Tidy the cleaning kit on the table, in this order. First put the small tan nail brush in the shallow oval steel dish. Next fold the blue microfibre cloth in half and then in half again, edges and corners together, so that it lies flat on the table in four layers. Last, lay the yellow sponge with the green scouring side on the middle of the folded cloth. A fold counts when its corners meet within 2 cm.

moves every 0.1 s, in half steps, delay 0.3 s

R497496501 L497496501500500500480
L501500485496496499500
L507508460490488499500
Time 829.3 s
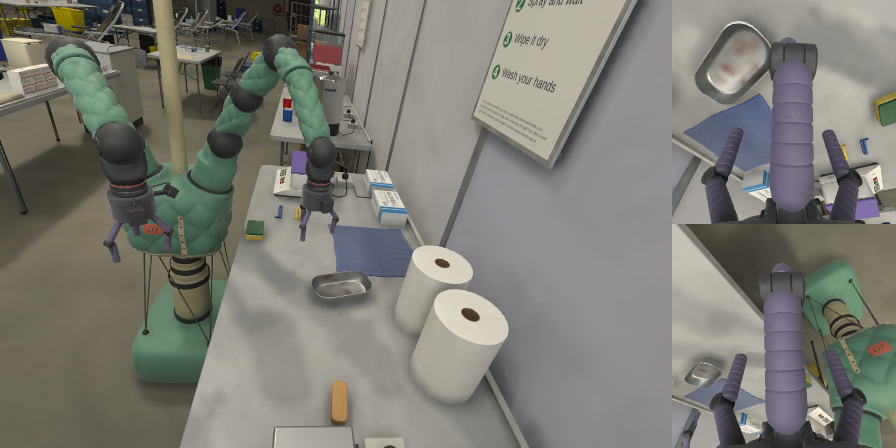C531 R408630404500600500400500493102e351547469 L502641459500600500400500493102e464532522

L515516429484478499500
L522524402477470499500
L525526384473464498500
L526528376472462497500
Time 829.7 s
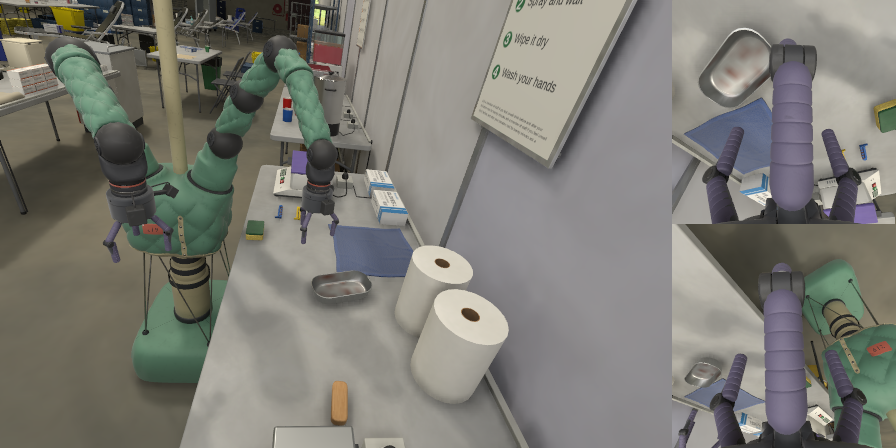C531 R407630404500600500400500493102e351548469 L503643453500600496401500487089e466534519

L527528374470460496500
L527528374470460496500
R497498503 L527528374470460496500
L527528372470462496500
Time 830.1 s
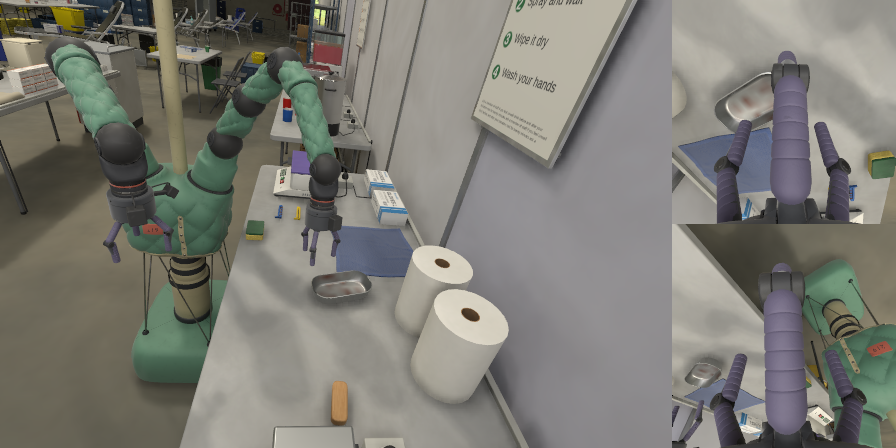C531 R408630404500600500400500493102e351547469 L508648433504598481406497466082e470541509

L527528372469462498500
L528528375469462498500
L528528375470460496500
L528526375470460496500
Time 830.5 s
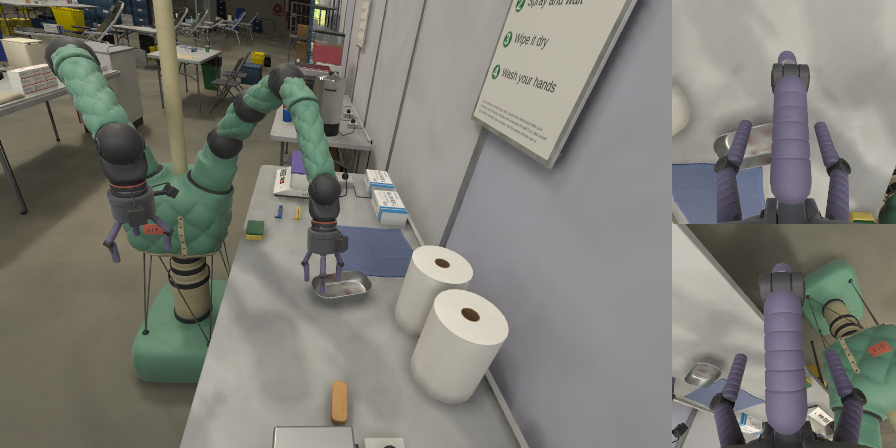C531 R407630404500600500400500493102e351547469 L513654411511594467416491447082e473550498

L527530374470462496500
L527534378472464497500
L525548386476470496500
L523560398480476496500
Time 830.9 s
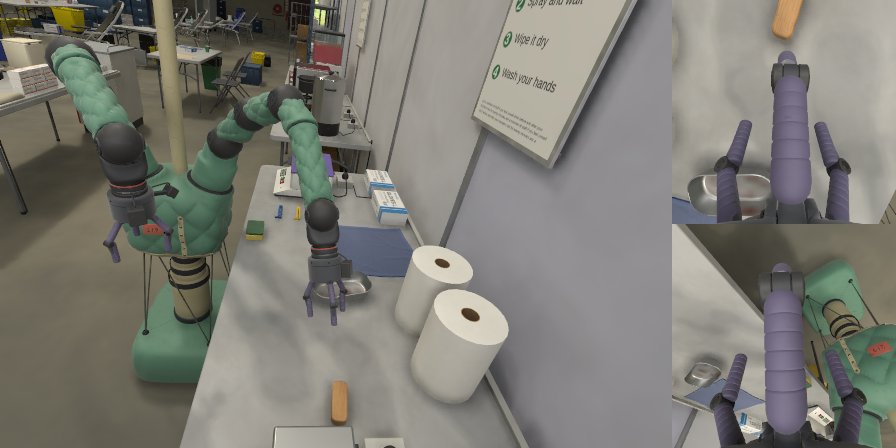C531 R407630404500600500400500493102e351547469 L519659389522587456430482431082e474562486

L518566420486486498500
L512558443492492498500
L507538466
hold
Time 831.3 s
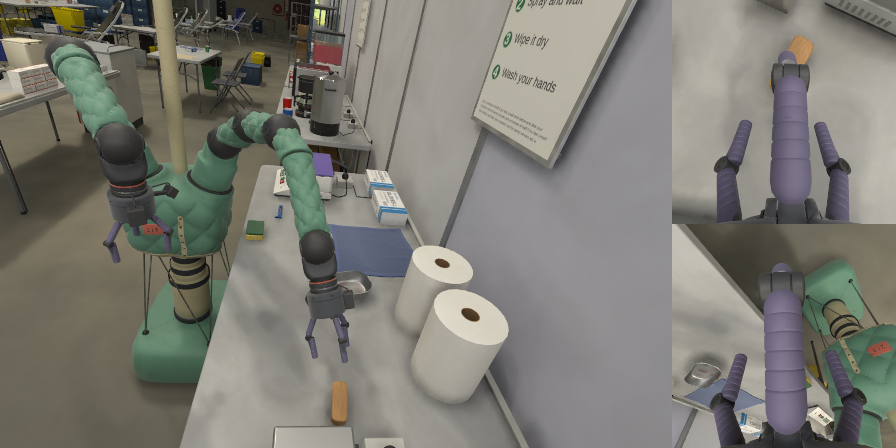C531 R407630404500600500400500493102e351547469 L523670371530581450441475423082e473580473

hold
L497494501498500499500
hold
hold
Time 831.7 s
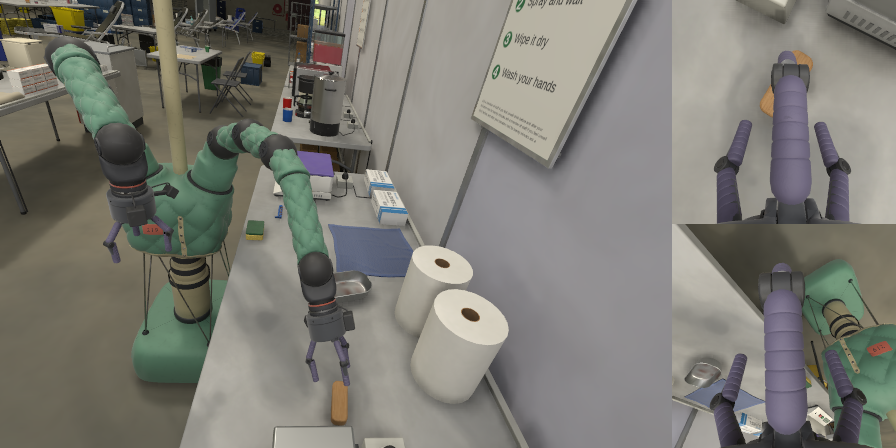C531 R407630404500600500400500493102e351547469 L524675366531581449442474423082e473587470

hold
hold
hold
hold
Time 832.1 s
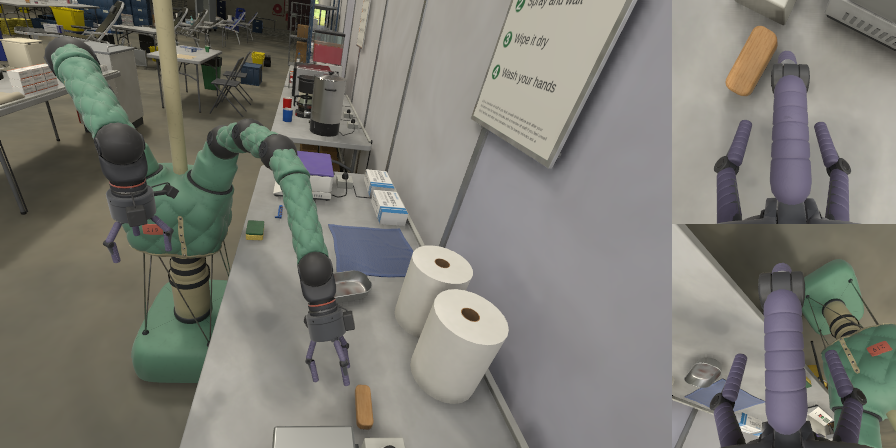C531 R407630404500600500400500493102e351547469 L524675366531580449442473423082e473587470

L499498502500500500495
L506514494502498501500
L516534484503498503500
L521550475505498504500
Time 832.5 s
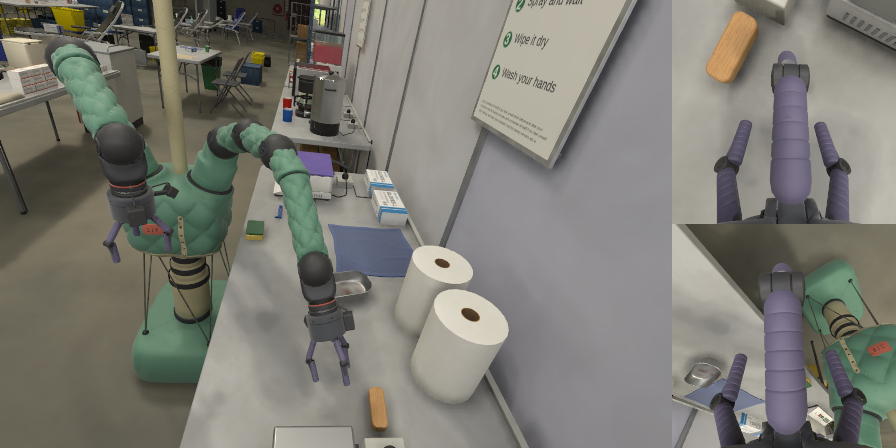C531 R407630404500600500400500493102e351547469 L524675366531580449442473423082e473587470

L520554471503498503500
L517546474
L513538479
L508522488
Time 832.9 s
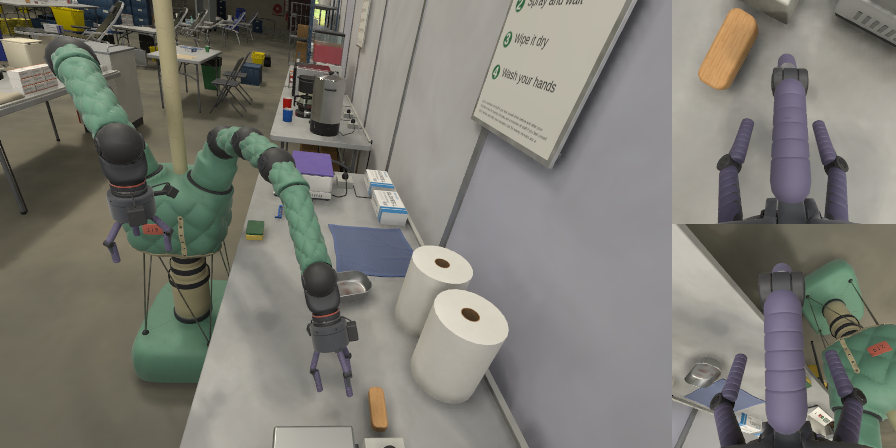C531 R408630404500600500400500493102e351547469 L528682362529582452443474422077e472600465

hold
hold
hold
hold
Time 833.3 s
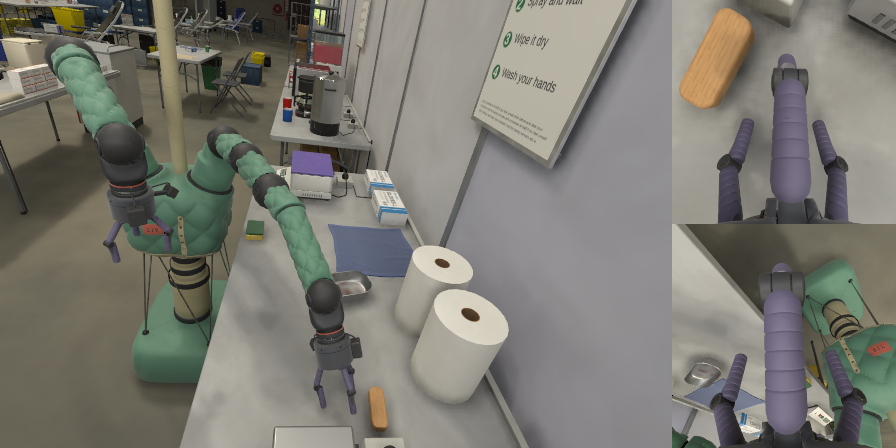C531 R408630404500600500400500493102e351547469 L530688359529583452444474421077e470614462

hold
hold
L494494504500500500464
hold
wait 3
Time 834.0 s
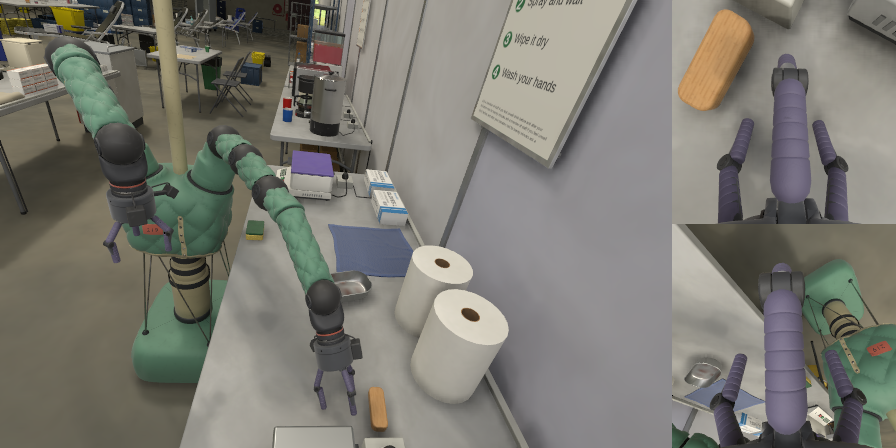C531 R407630404500600500400500493102e351547469 L530688359530582452444474421077e470615462

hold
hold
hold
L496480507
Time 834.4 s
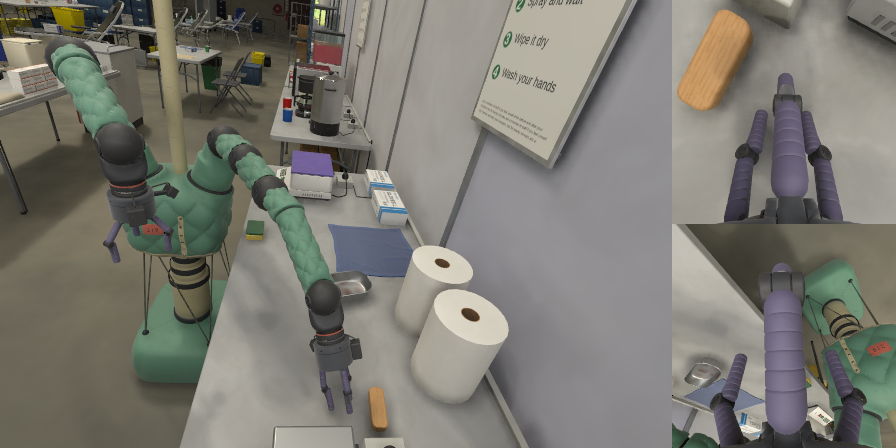C531 R407630404500600500400500493102e351547469 L530688359529582452444474421041e469615462

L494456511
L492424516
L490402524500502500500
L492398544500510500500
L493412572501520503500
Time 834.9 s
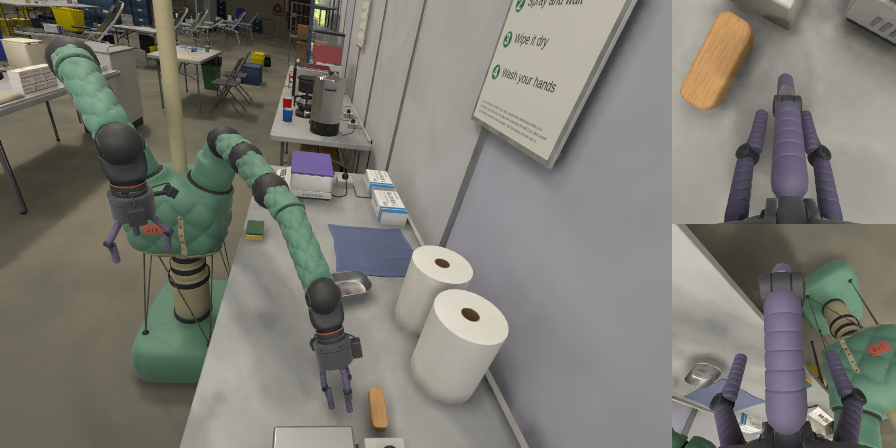C531 R408630404500600500400500493102e351547469 L530685359530582452444474421041e471607463

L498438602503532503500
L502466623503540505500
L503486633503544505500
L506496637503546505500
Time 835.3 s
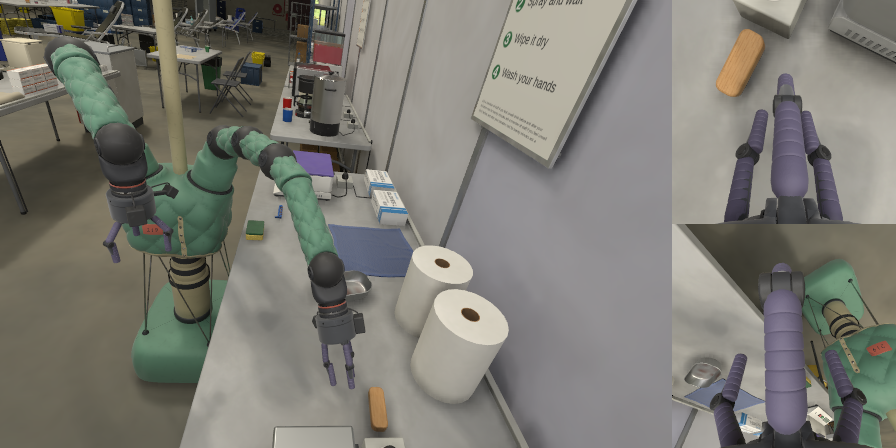C531 R407630404500600500400500493102e351547469 L529669367526582450439474426041e475584473

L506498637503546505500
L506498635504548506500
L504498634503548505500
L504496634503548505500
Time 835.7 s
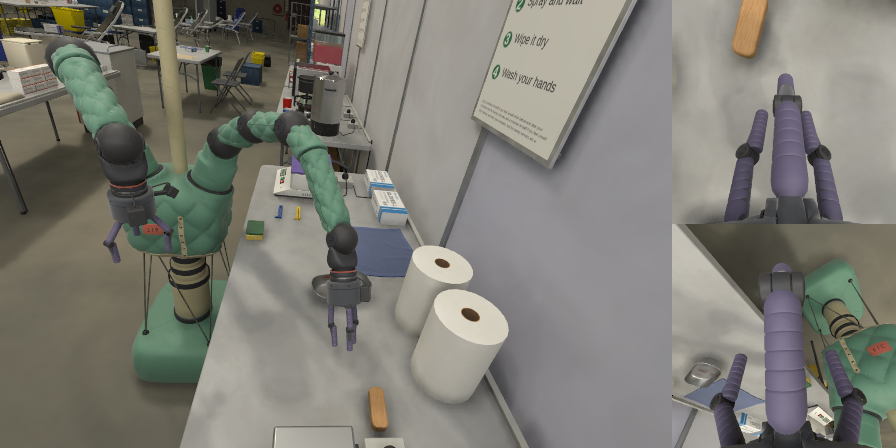C531 R407630404500600500400500493102e351547469 L529667389511584446422474443041e482570488

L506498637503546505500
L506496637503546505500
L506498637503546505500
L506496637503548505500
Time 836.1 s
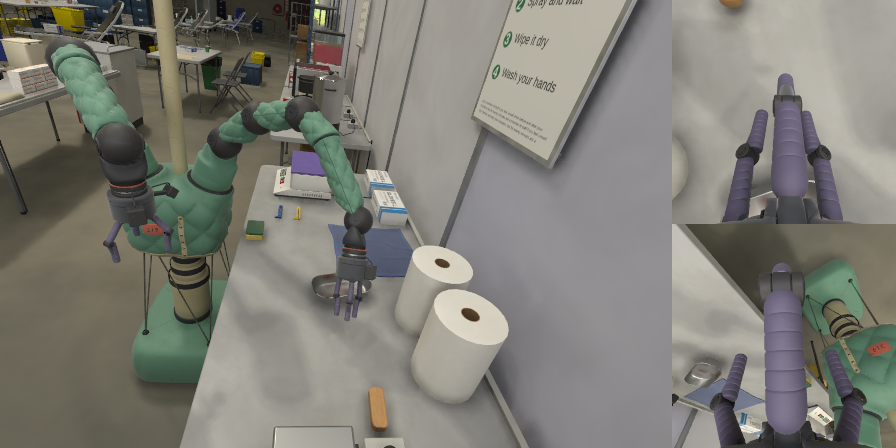C531 R408630404500600500400500493102e351547469 L530667412494585447410472465041e487564501

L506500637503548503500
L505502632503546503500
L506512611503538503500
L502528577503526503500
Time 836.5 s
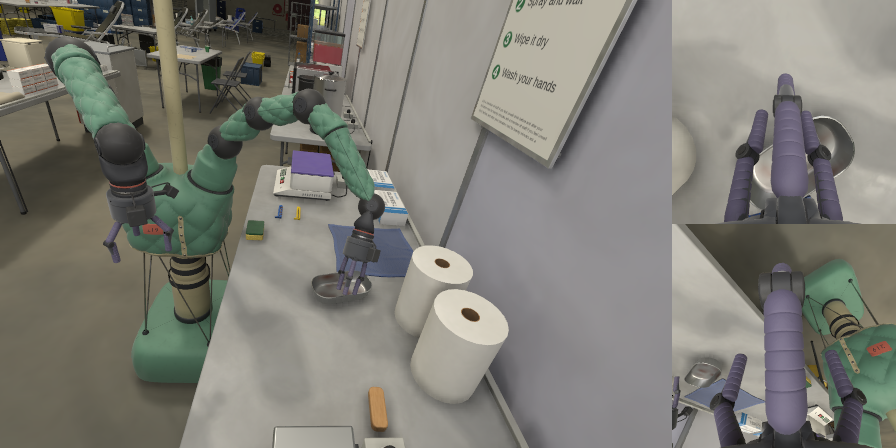C531 R407630404500600500400500493102e351547469 L531667435479585452405470490041e490562510

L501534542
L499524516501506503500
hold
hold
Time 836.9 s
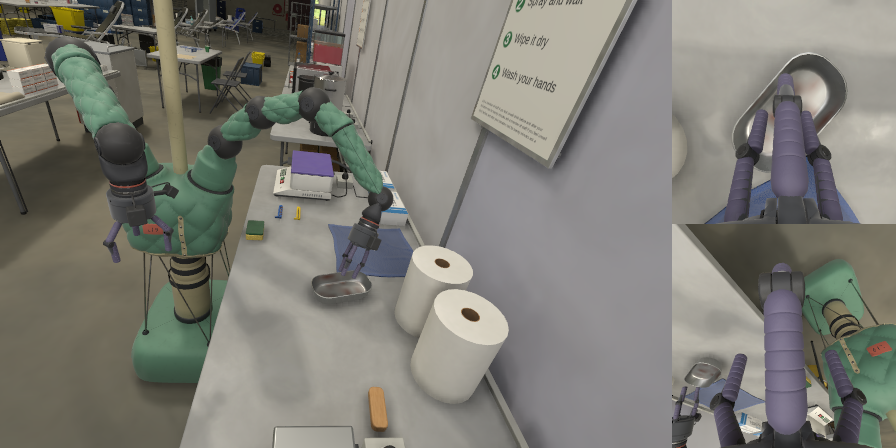C531 R407630404500600500400500493102e351547469 L532670452468585459405469509041e493565515

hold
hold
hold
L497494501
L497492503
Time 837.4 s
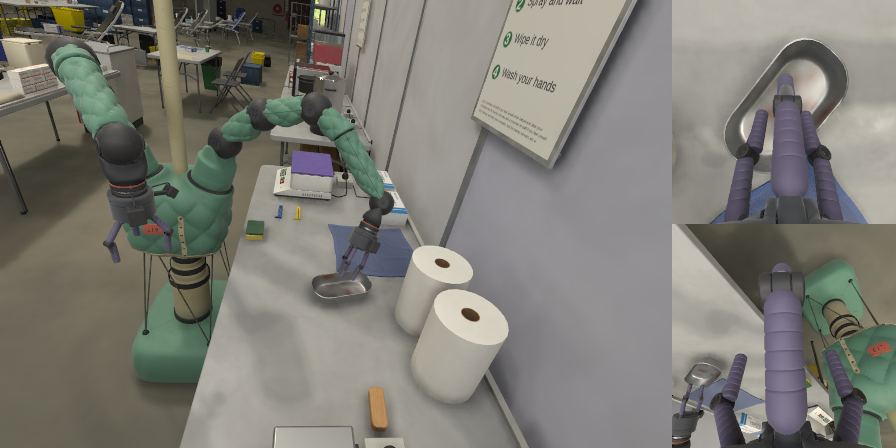C531 R408630404500600500400500493102e351547469 L532672453467585459406468510041e494566515

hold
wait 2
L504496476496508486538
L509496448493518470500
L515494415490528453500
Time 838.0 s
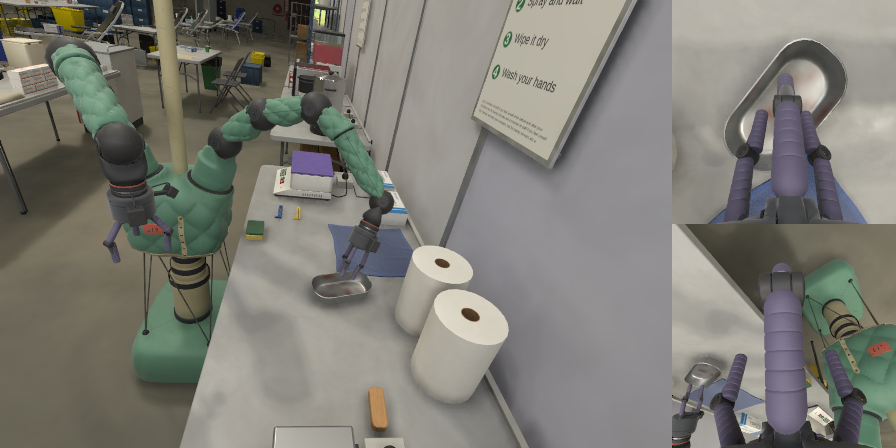C531 R407630404500600500400500493102e351547469 L532672453467585459406468510041e493565515

L520494395488534441500
L524492382486538434500
L524492375484540432500
L525490373484540432500
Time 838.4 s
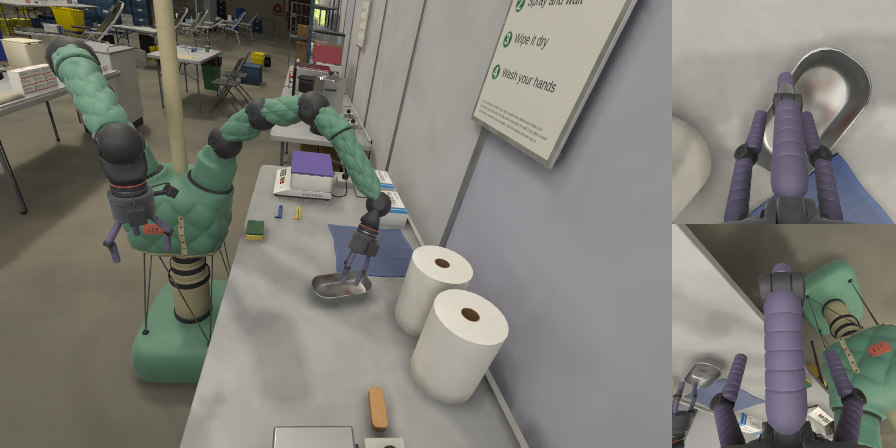C531 R407630404500600500400500493102e351547469 L535672441481589459403490524058e491565510

L523492373484540432500e485518443
L525490373484540432500
L525488373485540430500
L525488373483540429500
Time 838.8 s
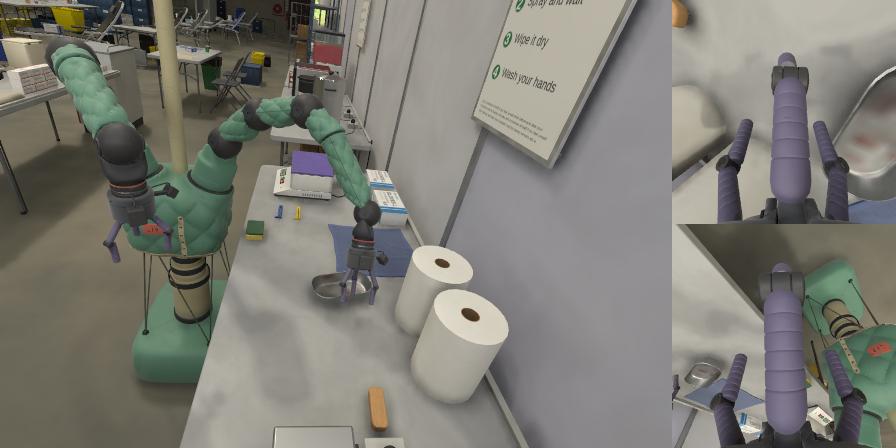C531 R408630404500600500400500493102e351547469 L539671420505588453416529545079e487566501

L525486373483540431500
L522490383485536438500
L519494390486532445500
L517502398488528452500
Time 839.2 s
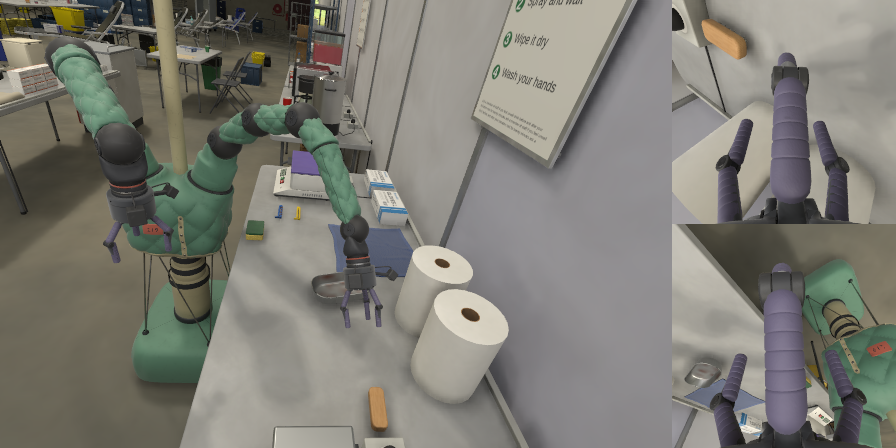C531 R407630404500600500400500493102e351547469 L544670398526577442447562558079e485572491

L517512398490522459500
L514520406493516470500e490608442
L512524420495510482500e500586443
L509520446e503560459
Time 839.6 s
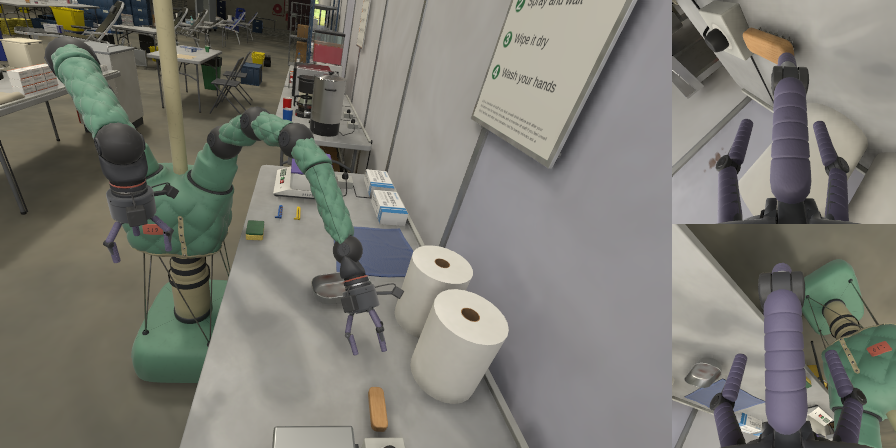C531 R407630404500600500400500493102e351547469 L547671379536564432479577561079e482587483

L504510474e504536474
hold
hold
hold
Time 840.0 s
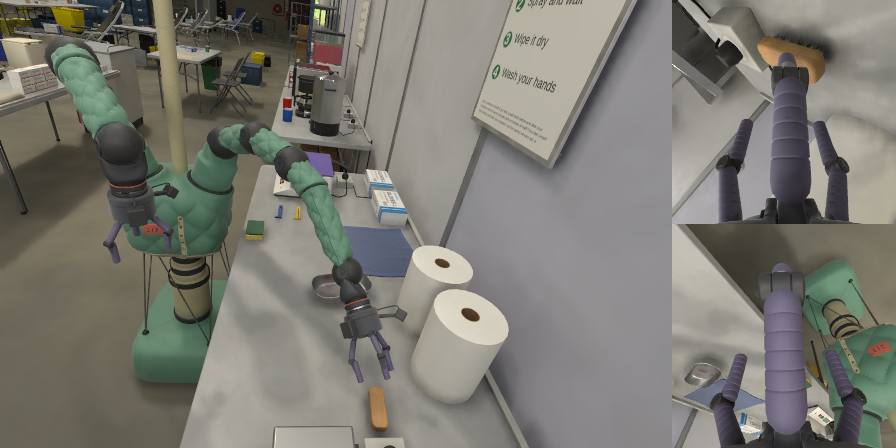C531 R408630404500600500400500493102e351547469 L549675368538560429488579560079e482598476

hold
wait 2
L498496508
hold
hold
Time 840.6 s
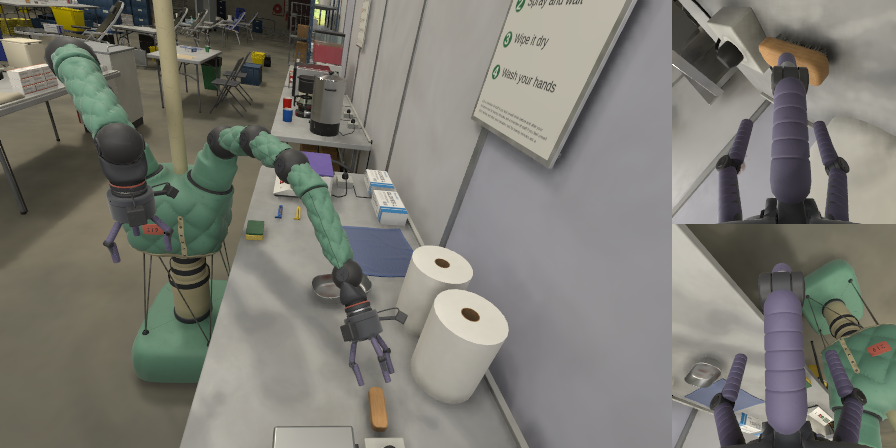C531 R407630404500600500400500493102e351547469 L549675368538560429488579560079e482598475

L498496506
hold
hold
L499510489
L500524475
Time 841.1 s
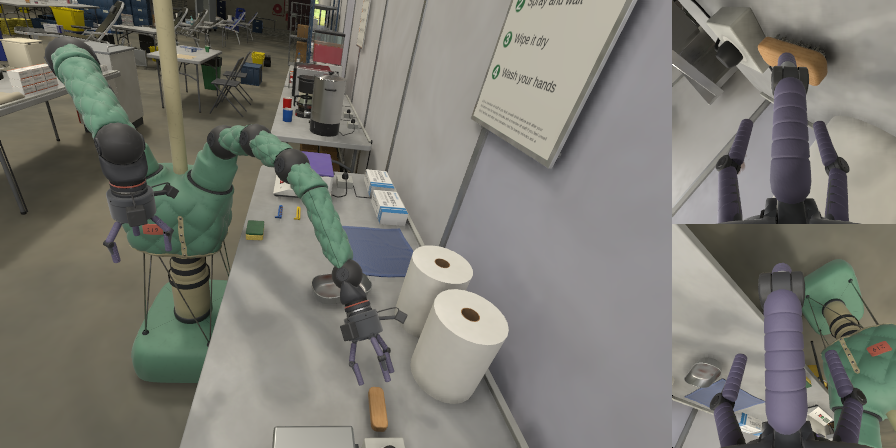C531 R407630404500600500400500493102e351547469 L549675368538560429488579560079e482598476

L499540464
L500544462
L500538466
L498532474
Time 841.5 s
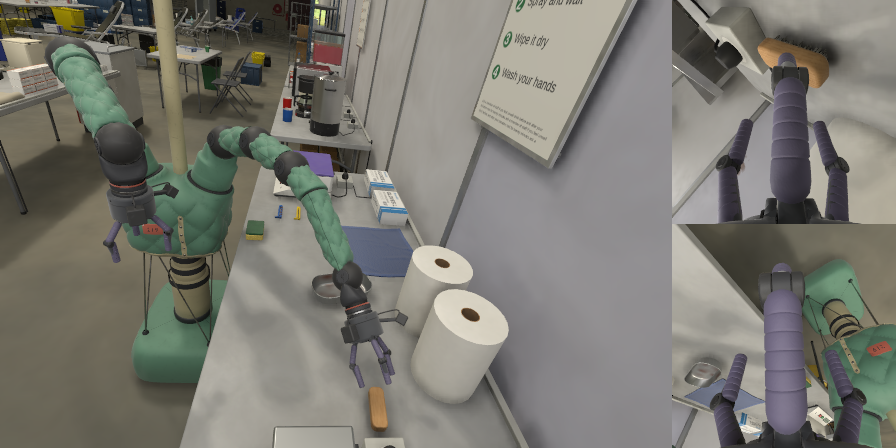C531 R407630404500600500400500493102e351547469 L550678365538560429487579560079e482604473

L496518486
hold
hold
hold
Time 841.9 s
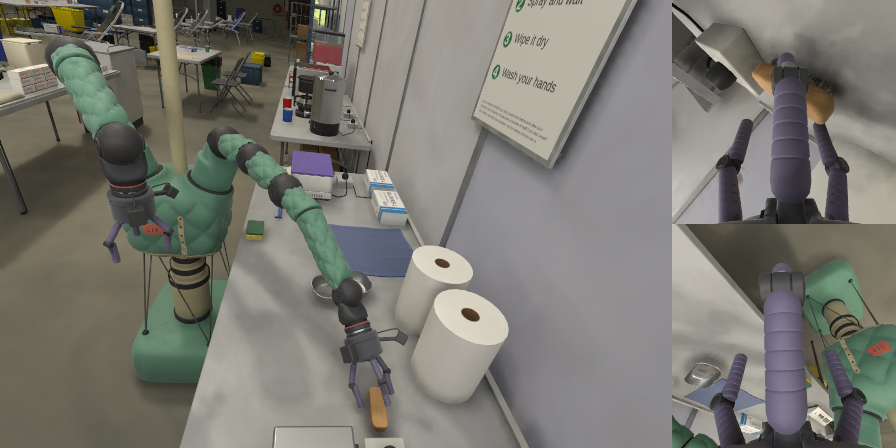C531 R408630404500600500400500493102e351547469 L550686359538560429487579560079e478621469

hold
hold
hold
L494494506
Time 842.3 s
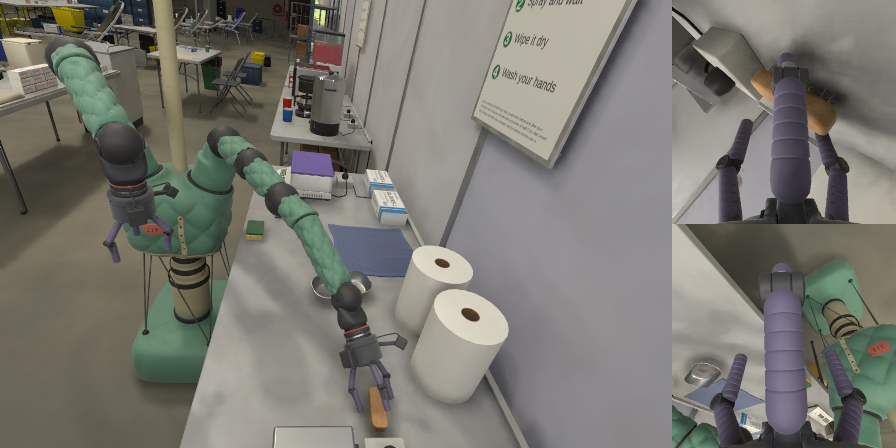C531 R407630404500600500400500493102e351547469 L550686358538560429487579560079e477622469

hold
L494492506
hold
hold
hold
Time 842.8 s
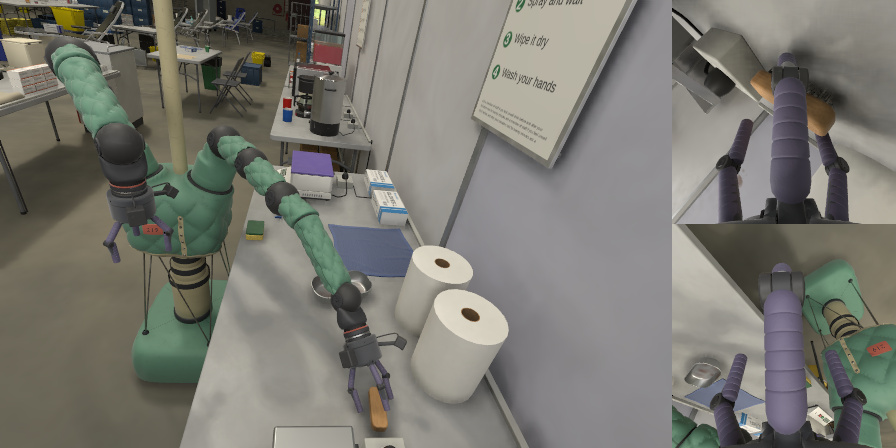C531 R407630404500600500400500493102e351547469 L550686359538560429488579560079e478621469

L494496504498500499460
L496496505498500499460
L496494505500500500460
L498492506500500500460
L496492505500500500466
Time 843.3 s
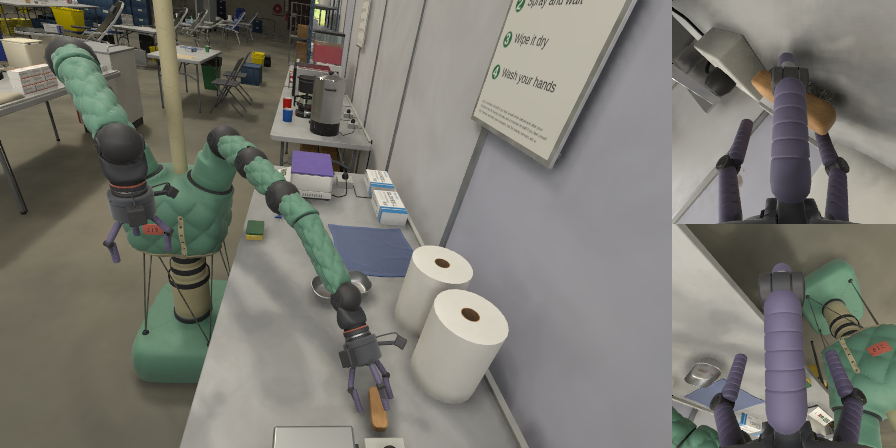C531 R408630404500600500400500493102e351547469 L550686359538559429488579560079e478620469

hold
hold
hold
hold
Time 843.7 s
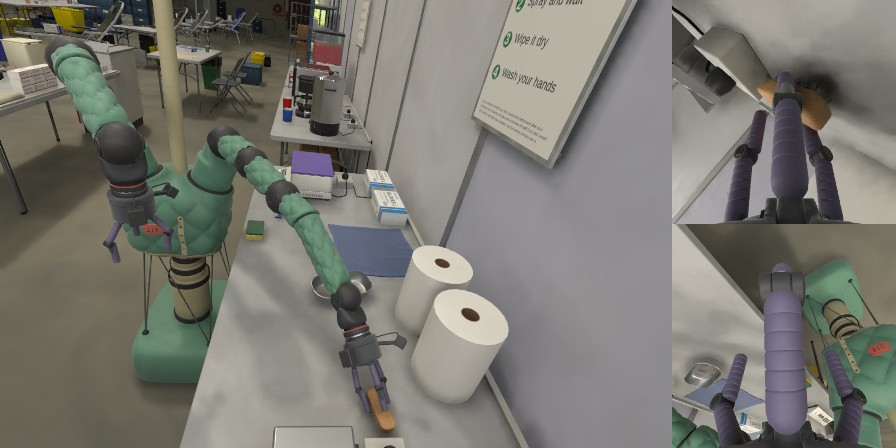C531 R407630404500600500400500493102e351547469 L550686359538559429488579560044e478620469

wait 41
L496492505
L496476511
L498458520
L498438539
L496432556
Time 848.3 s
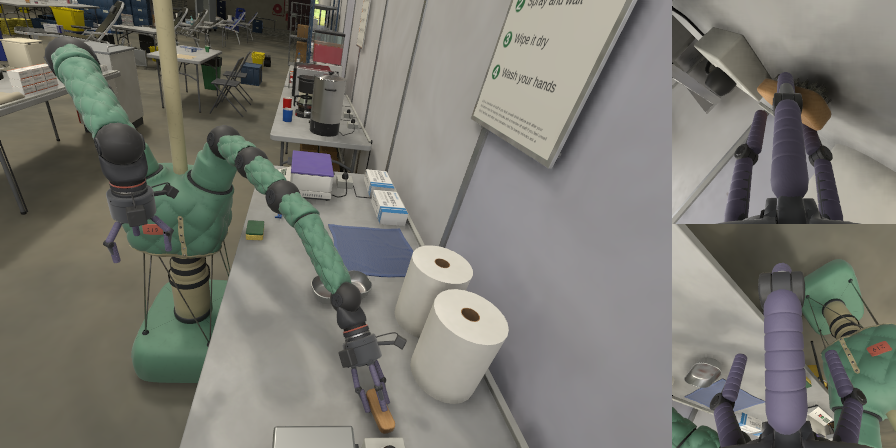C531 R408630404500600500400500493102e351547469 L550686359538560429487579560044e478619469

L497436568
L497440573
L497452568
L496460558
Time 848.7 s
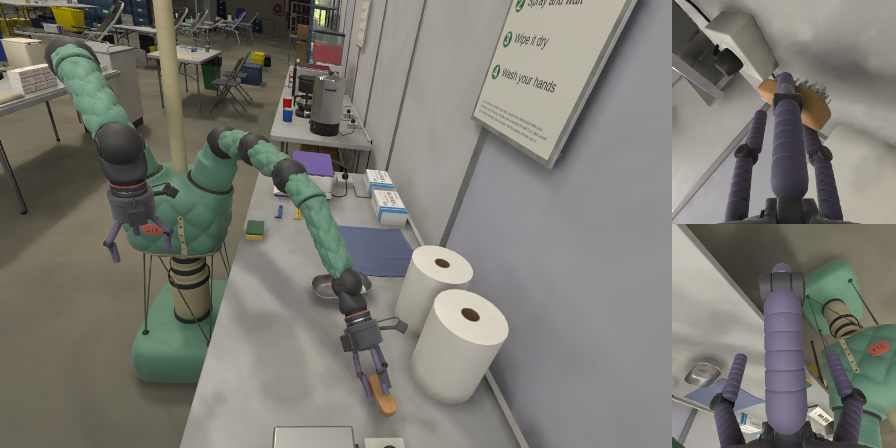C531 R407630404500600500400500493102e351547469 L550676366538559429488580559044e482600474

L498474539
hold
hold
L497496503
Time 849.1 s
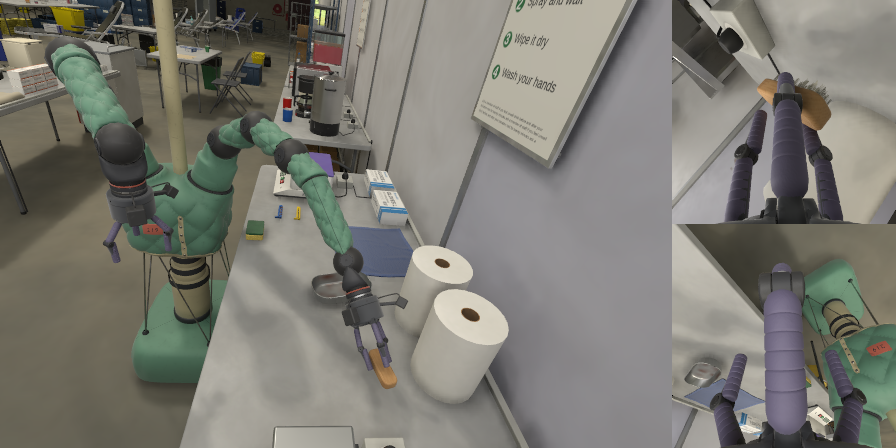C531 R407630404500600500400500493102e351547469 L549669376538559429487579560044e481592482

hold
hold
hold
hold
hold
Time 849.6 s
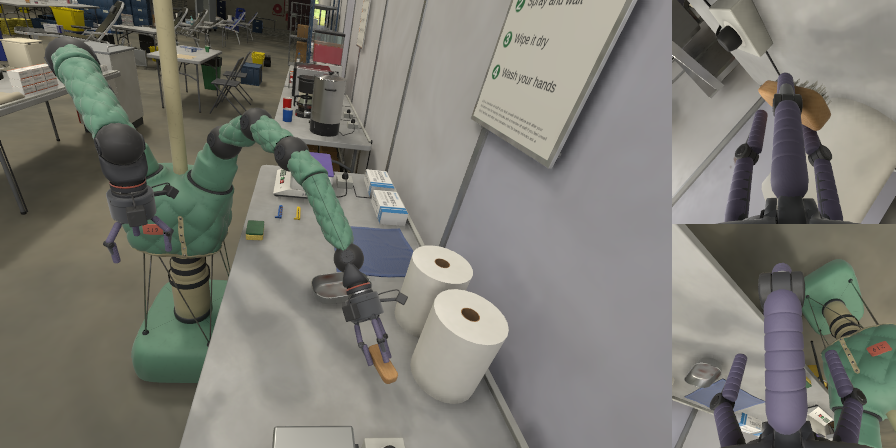C531 R408630404500600500400500493102e351547469 L550669376538560429487579560042e480592483

L499496502
L500494500
hold
hold
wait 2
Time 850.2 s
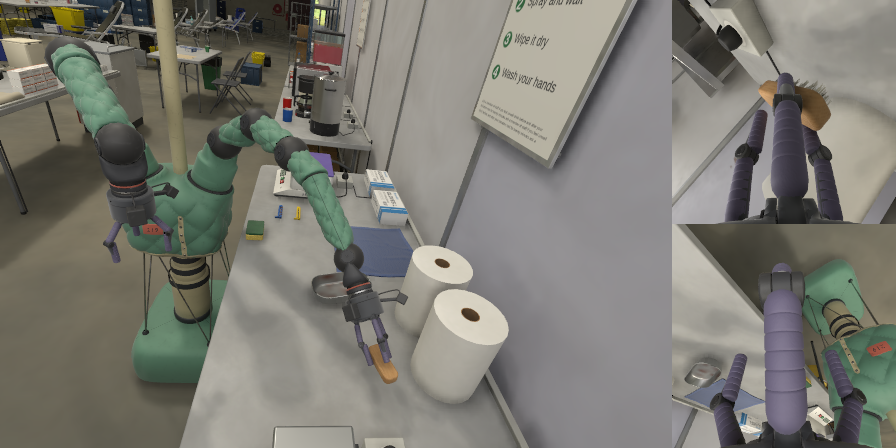C531 R407630404500600500400500493102e351547469 L550668376538559429487579560042e481592483

hold
hold
hold
hold
hold
hold
hold
hold
hold
hold
hold
hold
hold
hold
hold
hold
hold
hold
hold
hold
hold
hold
hold
L497496503
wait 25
L493494521500490500500
L489494539499480502500
L483492558499468502500
L481490572499460504500
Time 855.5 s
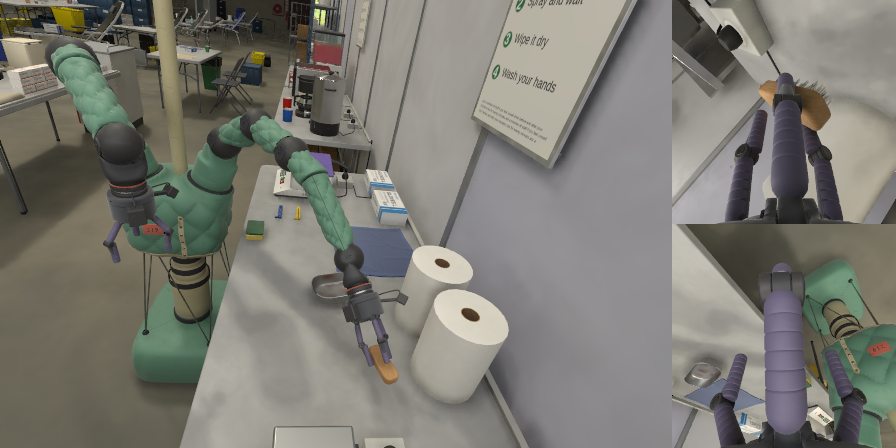C531 R408630404500600500400500493102e351547469 L550669376539560429487579560042e481591483

L477492583499454504500
L480494588499452504500
L478494587501452504500
L478494587501452504500
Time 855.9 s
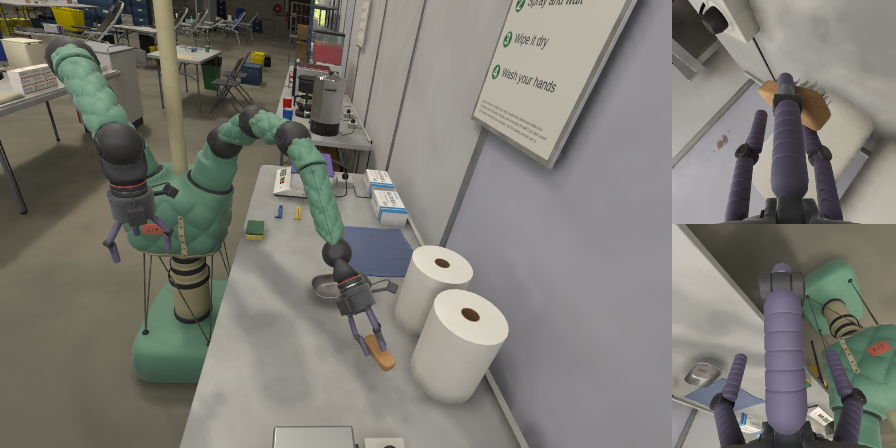C531 R407630404500600500400500493102e351547469 L547668386551560438473580554042e480578485

L478494585501452504500
L478494585501452504500
L476494585501452504500
L476494585501452504500
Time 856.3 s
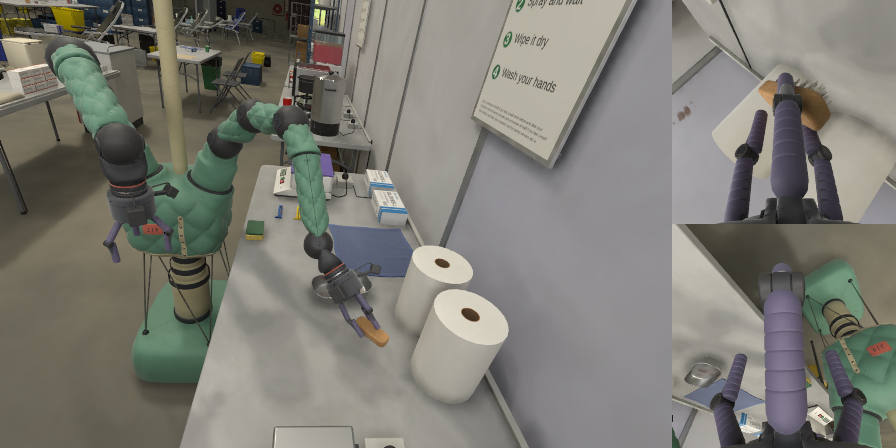C531 R407630404500600500400500493102e351547469 L543667401565561454457579544042e477570488

L476494585501452504500
L476494585501452504500
L476494585501452504500
L476494585501452504500
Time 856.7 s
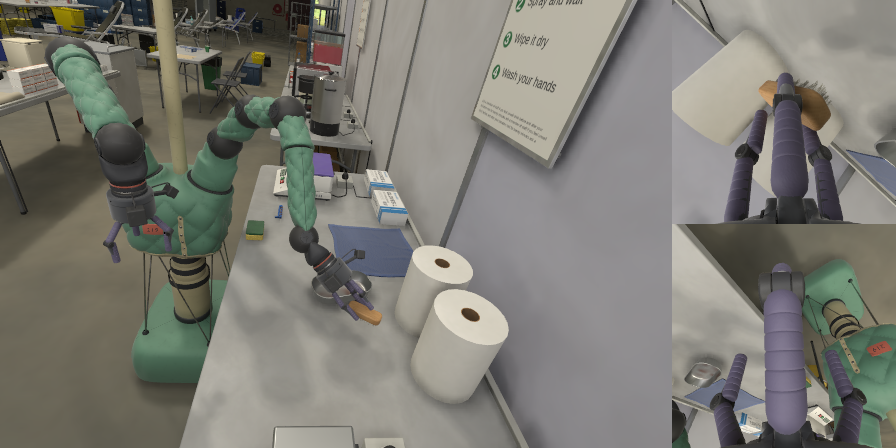C531 R407630404500600500400500493102e351547469 L540667415573563473445578530042e475565489

L475492582499452504500
L475492582499452504500
L474494584499452504500
L476496587501452504500
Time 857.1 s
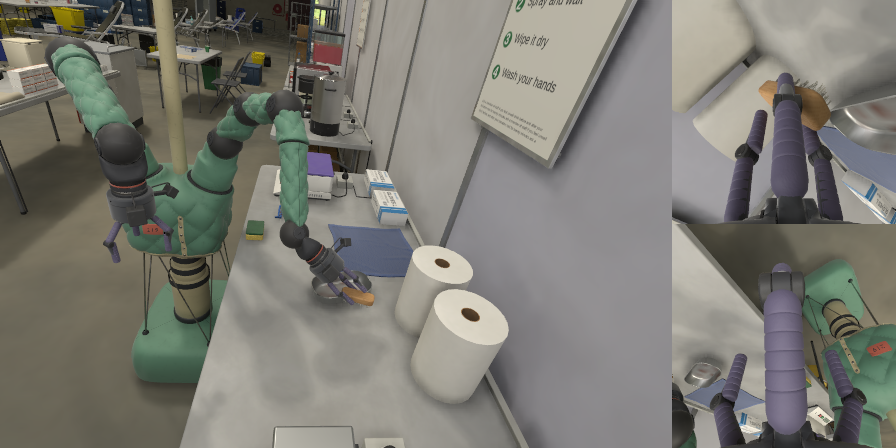C531 R407630404500600500400500493102e351547469 L536666429576564494437576514042e473562490

L476506593501454504500
L476516598501460504500
L480528588499472504500
L488530568
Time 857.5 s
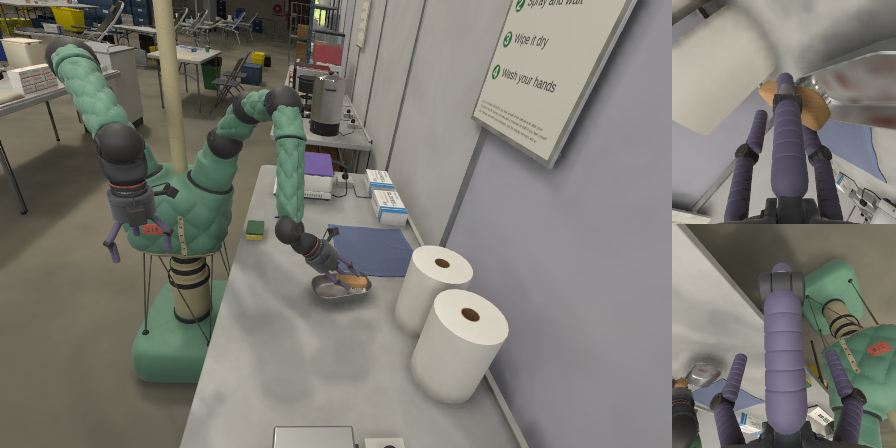C531 R407630404500600500400500493102e351547469 L532666443574566514434575495042e472560491

L493522540500494500500
hold
hold
hold
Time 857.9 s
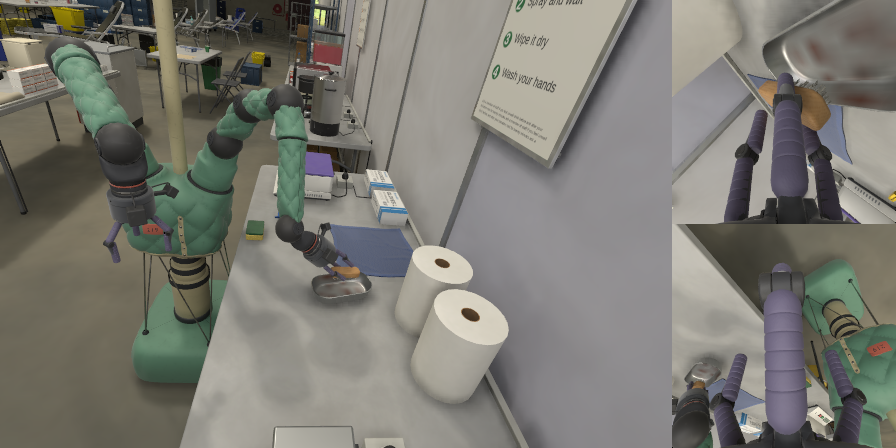C531 R407630404500600500400500493102e351547469 L530671455570567523434574487042e473560493

hold
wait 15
L497514501
L497534503
L497550503
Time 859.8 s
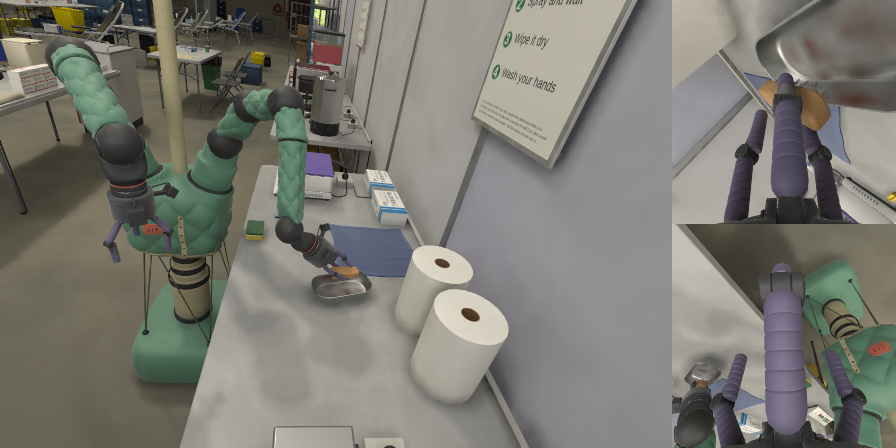C531 R407630404500600500400500493102e351547469 L529672456570567523434574487042e473560493

L499550502
L498542499
L497534501
hold
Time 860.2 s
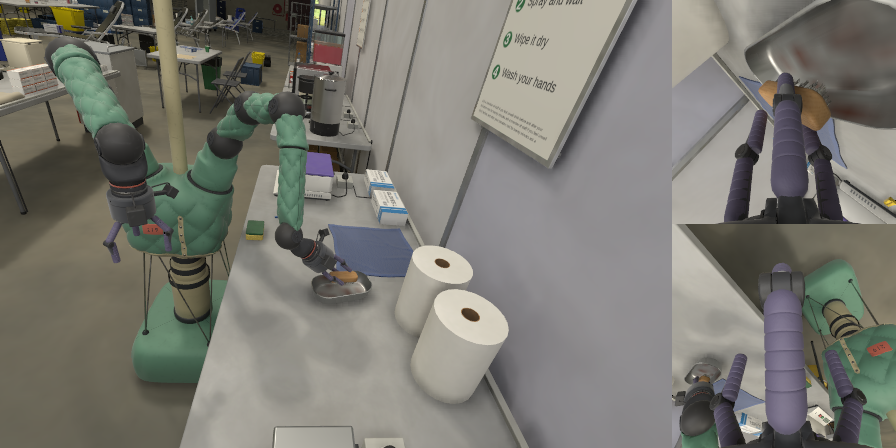C531 R408630404500600500400500493102e351547469 L529679456570567524434574487042e475566491

hold
L497498501
hold
hold
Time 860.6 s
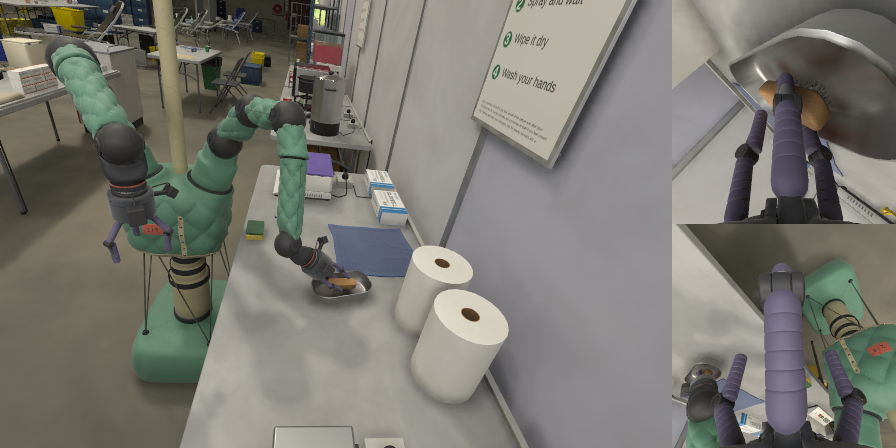C531 R408630404500600500400500493102e351547469 L529684456571567523434574487042e476569489

L499496502
hold
L501496503
hold
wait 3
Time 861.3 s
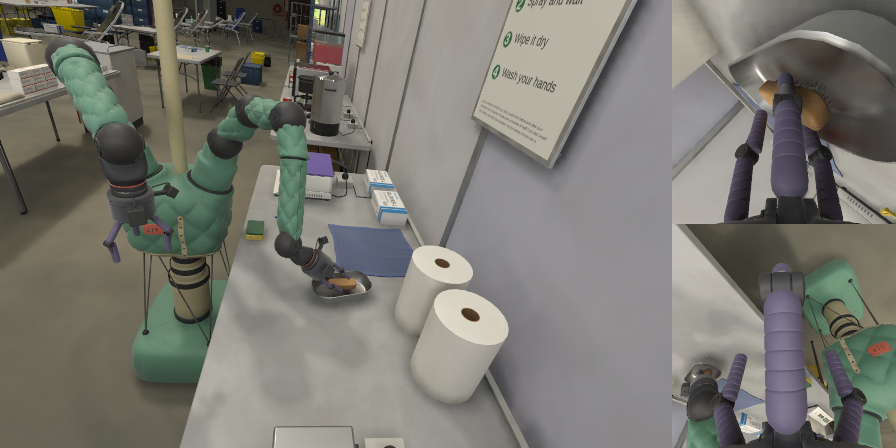C531 R407630404500600500400500493102e351547469 L530684456570567523434574487042e476569489

hold
hold
L497496501500500500514
hold
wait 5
